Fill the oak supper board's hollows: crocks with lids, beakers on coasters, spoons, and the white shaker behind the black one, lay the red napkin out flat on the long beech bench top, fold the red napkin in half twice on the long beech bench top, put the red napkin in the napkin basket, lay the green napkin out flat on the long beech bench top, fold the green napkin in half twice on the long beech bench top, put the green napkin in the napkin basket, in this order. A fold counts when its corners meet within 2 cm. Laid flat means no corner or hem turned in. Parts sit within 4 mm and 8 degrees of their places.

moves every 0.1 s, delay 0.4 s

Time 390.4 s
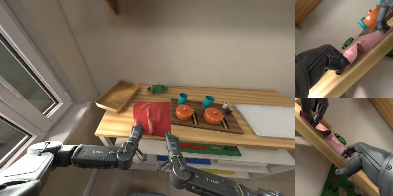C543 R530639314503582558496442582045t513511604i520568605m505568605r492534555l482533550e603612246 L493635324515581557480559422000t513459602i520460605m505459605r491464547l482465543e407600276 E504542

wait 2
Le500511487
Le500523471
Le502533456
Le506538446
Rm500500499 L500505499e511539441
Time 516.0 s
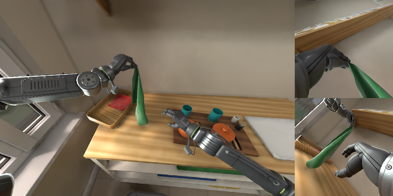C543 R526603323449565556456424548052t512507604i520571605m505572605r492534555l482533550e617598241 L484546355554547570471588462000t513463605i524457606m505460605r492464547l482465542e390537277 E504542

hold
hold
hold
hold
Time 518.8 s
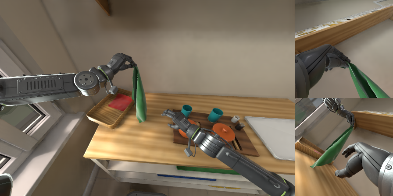C543 R526603322448565556456424548052t512507604i520571605m505572605r492534555l482533550e617598241 L484546354554547570471588463000t513463605i524457606m505460605r492464547l482465542e389537277 E504542

hold
hold
hold
hold
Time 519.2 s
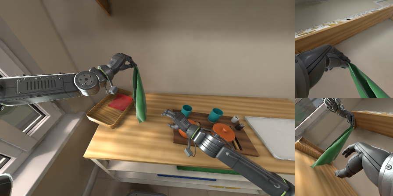C543 R526603322448565556456424548052t512507604i520571605m505572605r492534555l482533550e617598241 L484546354554547570471588463000t513463605i524457606m505460605r492464547l482465542e389537277 E504542

hold
hold
hold
hold
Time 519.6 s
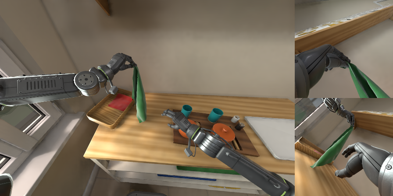C543 R526603322448565556456424548052t512507604i520571605m505572605r492534555l482533550e617598241 L484546354554547570471588463000t513463605i524457606m505460605r492464547l482465542e389537277 E504542

hold
hold
hold
hold
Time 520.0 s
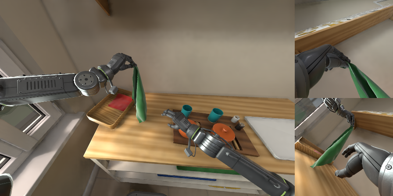C543 R526603322448565556456424548052t512507604i520571605m505572605r492534555l482533550e617598241 L484546354554547570471588463000t513463605i524457606m505460605r492464547l482465542e389537277 E504542

B497500500
B485500500
B469501500
B456502501
B449502501
B450502501
R500501502 B458501500
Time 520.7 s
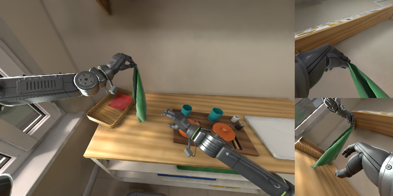C544 R526603321448565556456424548052t512507604i520571605m505572605r492534555l482533550e617598235 L484546353554548569471588462000t513463605i524457606m505460605r492464547l482465542e389536271 E504542

B472501500
B488500500
hold
hold
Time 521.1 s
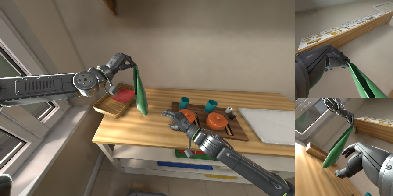C543 R526602322448564557456423547052t512507604i520571605m505572605r492534555l482533550e617598241 L484545354554546570471589463000t513463605i524457606m505460605r492464547l482465542e390537277 E504542

hold
hold
hold
L500499498
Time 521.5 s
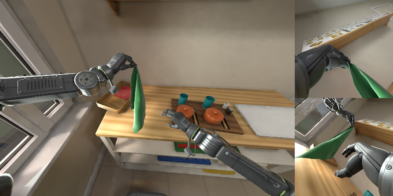C543 R526603322448565556456424548052t512507604i520571605m505572605r492534555l482533550e617598241 L484546354554547570471588463000t513463605i524457606m505460605r492464547l482465542e390537277 E504542

hold
R500500501
R500497500 L500497499
R500491499e500491501 L500490498e500491500
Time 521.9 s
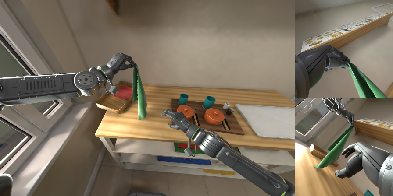C543 R526603322448565556456424548052t512507604i520571605m505572605r492534555l482533550e617598241 L484545354554547570471588463000t513463605i524457606m505460605r492464547l482465542e389537277 E504542

R500482498e500483500 L500482498e500483501
R500473498e500474501 L500473498e501474501
R500466499e501469503 L500466499e501469500
R500465499e501468503 L500464499e501468500
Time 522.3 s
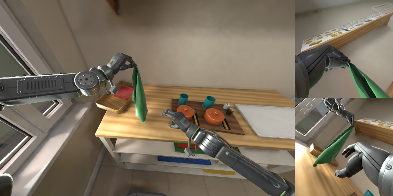C543 R526602322448565556456424548052t512507604i520571605m505572605r492534555l482533550e617598241 L484545354554547570471588463000t513463605i524457606m505460605r492464547l482465542e389536277 E504542

R500467499e501469502 L500466499e501469500
R500470499e500471501 L500470498e500471501
R500471499e500471500 L500471498e500472501
R500471499e500471500 L500471498e500471501
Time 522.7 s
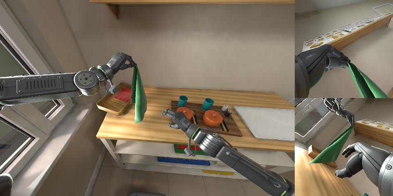C543 R526601322448565556456424548052t512507604i520571605m505572605r492534555l482533550e618596241 L484544354554547570471588463000t513463605i524457606m505460605r492464547l482465542e390535277 E504542

R500470499e500471500 L500470499e500471501
R500472499e499472500 L500471499e500471501
R500476499e498474498 L500476499e500474502
Re498482498
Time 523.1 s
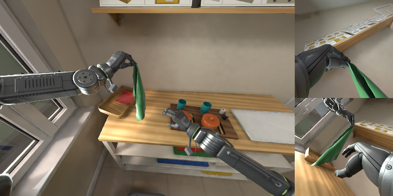C543 R526601322448565556456424548052t512507604i520571605m505572605r492534555l482533550e618596241 L484544354554547570471588463000t513463605i524457606m505460605r492464547l482465542e389535276 E504542

L500492498
hold
R500498499
hold
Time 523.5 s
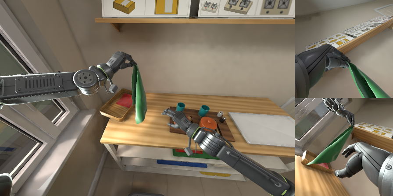C543 R526602322448565556456424548052t512507604i520571605m505572605r492534555l482533550e617597241 L484545354554547570471588463000t513463605i524457606m505460605r492464547l482465542e389536277 E504542

hold
hold
hold
hold
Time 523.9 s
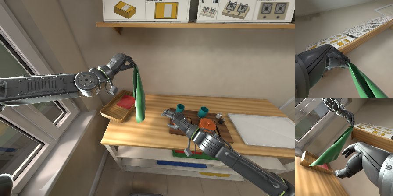C543 R526603322448565556456424548052t512507604i520571605m505572605r492534555l482533550e617598241 L484546354554547570471588463000t513463605i524457606m505460605r492464547l482465542e389537277 E504542

L500499499
hold
hold
hold
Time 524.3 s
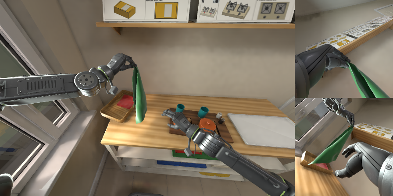C543 R526603322448565556456424548052t512507604i520571605m505572605r492534555l482533550e617598241 L484546354554547570471588463000t513463605i524457606m505460605r492464547l482465542e389537277 E504542

hold
hold
hold
hold
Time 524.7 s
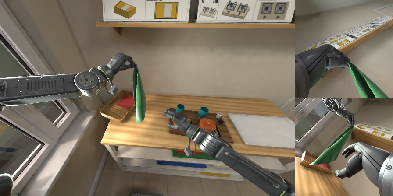C543 R526603322448565556456424548052t512507604i520571605m505572605r492534555l482533550e617598241 L484546354554547570471588463000t513463605i524457606m505460605r492464547l482465542e389537277 E504542

hold
hold
hold
hold
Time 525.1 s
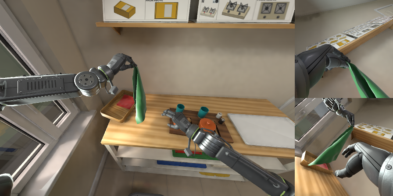C543 R526603322448565556456424548052t512507604i520572605m505572605r492534555l482533550e617598241 L484546354554547570471588463000t513463605i524457606m505460605r492464547l482465542e389537277 E504542

hold
hold
hold
hold
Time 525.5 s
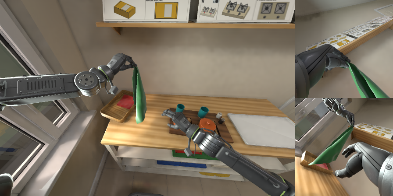C543 R526603322448565556456424548052t512507604i520571605m505572605r492534555l482533550e617598241 L484546354554547570471588463000t513463605i524457606m505460605r492464547l482465542e389537277 E504542

R499501499498500502500
R498502500496500505500
R496505502492501510500
R494508504489501514500
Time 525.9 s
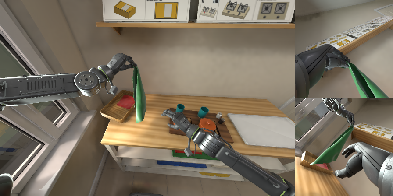C543 R526603322448565556456424548052t512507604i520571605m505572605r492534555l482533550e617598241 L484546354554547570471588463000t513463605i524457606m505460605r492464547l482465542e389537277 E504542

R492510506487501517500
R491511507485501518500
R491511507484502519500
R491512506484502520500
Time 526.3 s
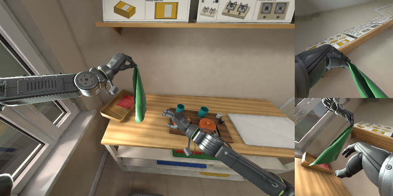C543 R525604323445564553461424552052t512507604i520571605m505572605r492534555l482533550e615600241 L484546354554547570471588463000t513463605i524457606m505460605r492464547l482465542e389537277 E504542

R491513506484502520500
R491512506485501520500
R491513506484501520500
R491513506484501520500
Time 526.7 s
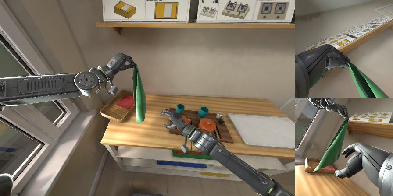C543 R522607325433560543476427565052t512507604i520572605m505572605r492534555l482533550e611606241 L484546354554547570471588463000t513463605i524457606m505460605r492464547l482465542e389537277 E504542

R491513506484502520500
R491513507484502519500
R491513507484502519500
R491513506484502519500i500499500m500499500
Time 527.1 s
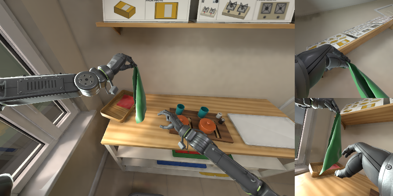C543 R518611327421551534492437577052t512507604i520572605m505572605r492534555l482533550e606610241 L484546354554547570471588463000t513463605i524457606m505460605r492464547l482465542e390537277 E504542

R491513506484502520500
R491513505484501520500
R490513505484501520500
R490513506484501520500t501501500
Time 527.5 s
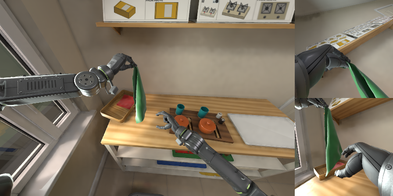C543 R515615329412540528505451587052t512507604i520571605m505572605r492534555l482533550e601615241 L484546354554547570471588463000t513463605i524457606m505460605r492464547l482465542e390537277 E504542

R490513506484502520500
R490513505484502519500
R489514505484502519500
R489514505484502519500
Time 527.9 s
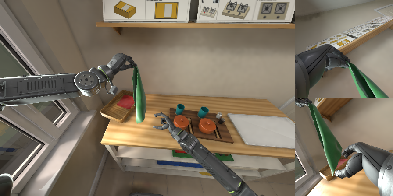C543 R512619331406525523515470594051t512507604i520571605m505571605r492534555l482533550e596618241 L484546354554547570471588463000t513463605i524457606m505460605r492464547l482465542e390537277 E504542

R489515504484502520500
R490514504484502520500
R490514504484501520500
R490514505484501519500
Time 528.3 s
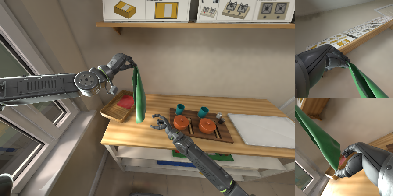C543 R508623333403509522521491597050t513508604i520571605m505571605r492534555l482533550e590621241 L484546354554547570471588463000t513463605i524457606m505460605r492464547l482465542e390537277 E504542

R490513505484501519500
R490513505484502519500
R489513505484502520500
R489513505484502520500i500499500m500499500
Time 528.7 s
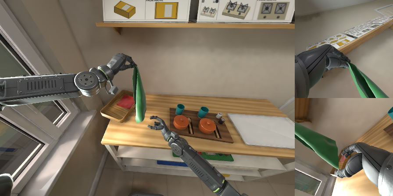C543 R505627334403492523522513597050t513508604i520571605m505571605r492534555l482533550e586623243 L484546354554547570471588463000t513463605i524457606m505460605r492464547l482465542e390537277 E504542

R489514505484501520500
R489514505484501519500
R490513505484501519500
R490511504485502518500
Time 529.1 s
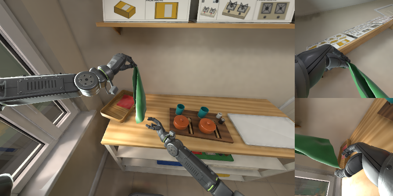C543 R502631336407476527518534592050t513508604i520571605m505571605r492534555l482533550e582624244 L484546354554547570471588463000t513463605i524457606m505460605r492464547l482465542e390537277 E504542

R491509502488501515500
R494507501491501511500
R496504500494501507500
hold
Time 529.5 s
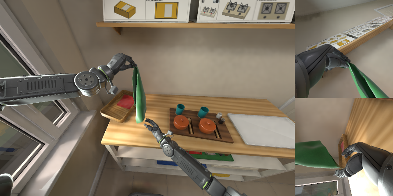C543 R498635338414462534510553584049t513508604i520570605m505570605r492534555l482533550e578624247 L484546354554547570471588463000t513463605i524457606m505460605r492464547l482465542e390537277 E504542

hold
hold
hold
hold
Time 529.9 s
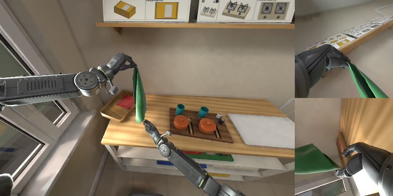C543 R496637339419456539504562578049t513508604i520570605m505570605r492534555l482533550e576625248 L484546354554547570471588463000t513463605i524457606m505460605r492464547l482465542e390537277 E504542

Re507496508
Re512492515
Re518488523
Re520483528
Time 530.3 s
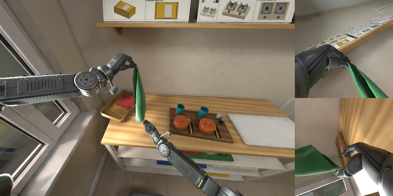C543 R496637339419456540504563578049t513508604i520570605m505570605r492534555l482533550e576625248 L484546354554547570471588463000t513463605i524457606m505460605r492464547l482465542e390537277 E504542

Re521479533
Re519476537
Re516474537
R501500498500502500500e509482527
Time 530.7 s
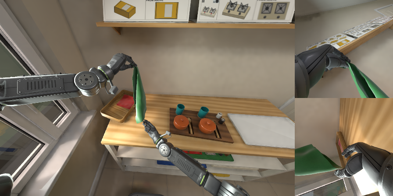C543 R496636339420456540504563578049t513508604i520570605m505570605r492534555l482533550e580622253 L484546354554547570471588463000t513463605i524457606m505460605r492464547l482465542e390537277 E504542

R499501497500505500500
R496502495500510500500
R493502494500515499500
R490503492500519500500
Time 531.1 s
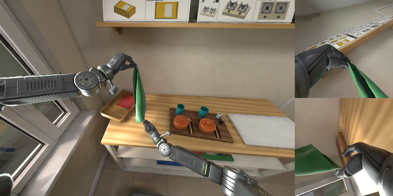C543 R496637339420456540504563578049t513508604i520570605m505570605r492534555l482533550e585615264 L484546354554547570471588463000t513463605i524457606m505460605r492464547l482465542e390537276 E504542

R489504491500522500500
R489505491500523500500
R489505493500523500500
R488502496500521500500
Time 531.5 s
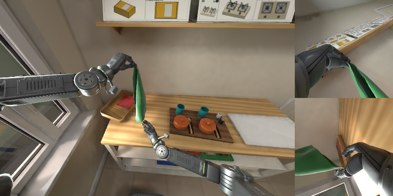C543 R494637338426456550515562577049t513508604i520570605m505570605r492534555l482533550e581618262 L484546354554547570471588463000t513463605i524457606m505460605r492464547l482465542e390537276 E504542

R486499501500518500500
R486495507e468503504
R486492512e476498510
R488491514e483496512
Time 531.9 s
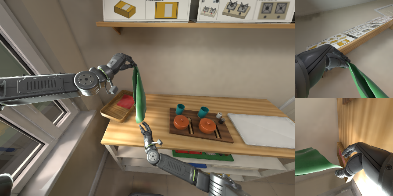C543 R491639337440456566532562571049t513508604i520570605m505570605r492534555l482533550e570623257 L484546354554547570471588463000t513463605i524457606m505460605r492464547l482465542e390537277 E504542

R491491512e487497510
R494494508e492498507
R497496503
hold
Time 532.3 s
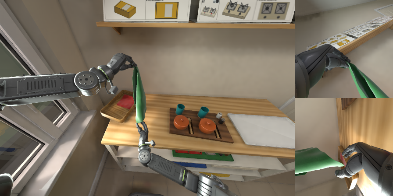C543 R487637340446456572539562568049t513508604i520570605m505570605r492534555l482533550e561624258 L484546354554547570472588463000t513463605i524457606m505460605r492464547l482465542e390537277 E504542

hold
hold
hold
hold
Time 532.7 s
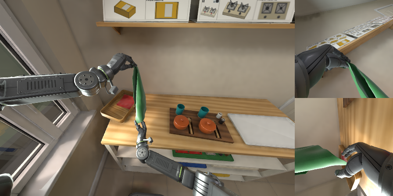C543 R485636342446456572539562567049t513508604i520570605m505570605r492534555l482533550e559623259 L484546354554547570471588463000t513463605i524457606m505460605r492464547l482465542e390537277 E504542

R502500499
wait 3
Rt500503500i500498500m500497500
Rt500505500i500495500m500495500
Rt500505500i500495500m500495500
Rt500505500i500495500m500495500
Rt500504500i500495500m500495500
Rt500504500m500497500
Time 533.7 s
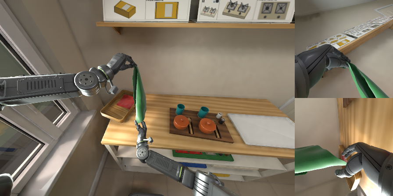C543 R485636342446456572539562567045t513510604i520568605m505567606r492534555l482533550e560623259 L484546354554547570471588463000t513463605i524457606m505460605r492464547l482465542e390537277 E504542

Ri500499500m500498499
Rt499500500i500499500
Rt500502500m500498500
Rt500508499i500496500m500496500r500500498l500500499
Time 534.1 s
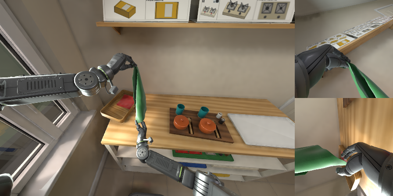C543 R485636342446456572539562567033t513516604i520561605m505561605r492534555l482533550e560623259 L484546354554547570471588463000t513463605i524457606m505460605r492464547l482465542e390537277 E504542

Rt500504500r500499500l501500500
Rt500504500i500496500m500495500r500500501
Rt500503500i500496500r500500501l500500501
Ri500496500
Rt500505499m500498499r500500499l500500499
Rt499500500i500499500m500499500r499500500l500500499
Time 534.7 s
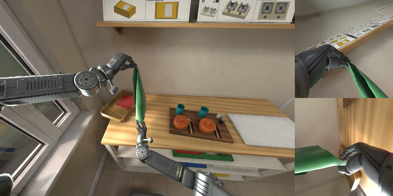C543 R485636342446456572539562567023t513522604i520557605m505556605r492534555l483533550e560623259 L484546354554547570471588463000t513463605i524457606m505460605r492464547l482465542e390537277 E504542

Rt500502500i500499500m500499500r499500500
Rt501508498i499496499m500496499r500500498l500500499
Rt500502500i500498500m500498500r501500500l500500501
Rt500502501i500497501m500496501
Ri501497501m500497501
Rt499502501i500495500m500496500
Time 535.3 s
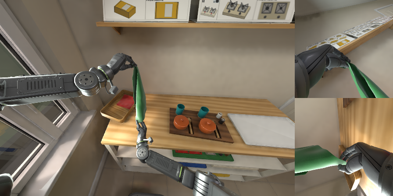C543 R485636342446456572539562567015t513526604i520553605m505553605r491534555l482533549e560623259 L484546354554547570471588463000t513463605i524457606m505460605r492464547l482465542e390537277 E504542

Rt500504500i500494500m500495500
Rt500505500i500494500m500495500
Rt500505500i500494499m500495500
Rt500505500i500493498m500495500
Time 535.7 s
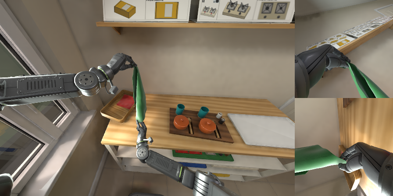C543 R485636342446456572539562567007t513529604i520549606m505549605r492534555l482533550e560623259 L484546354554547570471588463000t513463605i524457606m505460605r492464547l482465542e390537277 E504542

Rt500507499m500494499
Rt500509499m500494499
Rt501510497i498497499m499495497l500500499
Rt502518494i496493497m498491495r500500498l500500498
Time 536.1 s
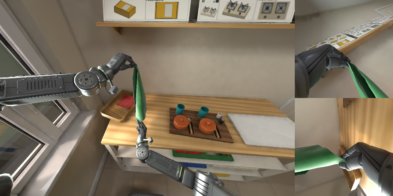C543 R485636342446456572539562567000t513532605i521544606m506544606r492534555l482533550e560623259 L484546354554547570471588463000t513463605i524457606m505460605r492464547l482465542e390537277 E504542

Rt503526491i495489495m498487493l501500498
Rt504526490i496488495m499486493r500500497l501500498
Rl501500498
Rr500500498
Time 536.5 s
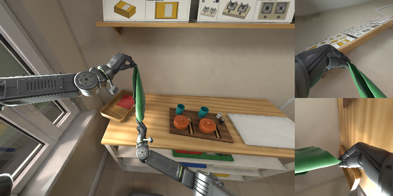C543 R485636342446456572539562567000t512533606i521542605m506543607r492534555l482533550e560623259 L484546354554547570471588463000t513463605i524457606m505460605r492464547l482465542e390537277 E504542

Rr500500498l500500498
Rr500500498
Rr499500498l500500498
Rr499500498
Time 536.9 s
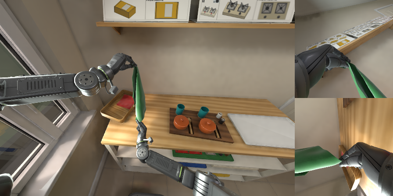C543 R485636342446456572539562567000t511534606i520541605m504542607r492534552l483533547e560623259 L484546354554547570471588463000t513463605i524457606m505460605r492464547l482465542e390537277 E504542

Rl500501498
Rr500501498
hold
Rr500501499l500501499e497501497
R501499499r500501499e492506486
Re485510476
R501499499r500501500e480512468
R501499499500501500500r500501500e476511466
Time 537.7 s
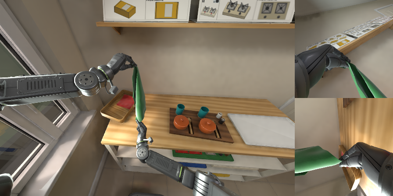C543 R485636342446456572539562567000t511534606i520541605m504542607r492534548l482534543e559624259 L484546354554547570471588463000t513463605i524457606m505460605r492464547l482465542e390537277 E504542

R505498501501500499500e485507476 L500500499499500499500
R510495503503499497500e499503490 L499503500498500498500
R518491507505498494500e515499503 L496507502496500496500
R525487511508496490500e526497510 L494512504494500494500
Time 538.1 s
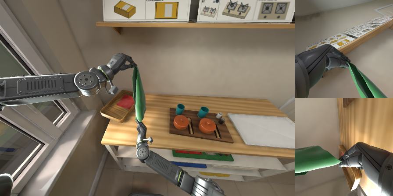C543 R485636342446456572539562568000t511534606i520541605m504542607r492535547l482535543e555627251 L484546354554547570471588463000t513463605i524457606m505460605r492464547l482465542e390537277 E504542

R531482514511495487500e534495513 L491515505493501492500
R535478515513494484500e539493514 L490517505492501491500
R536475514514494483500e539492512 L489518505491501490500
R535475512513494482500e538490510 L488519505491501490500
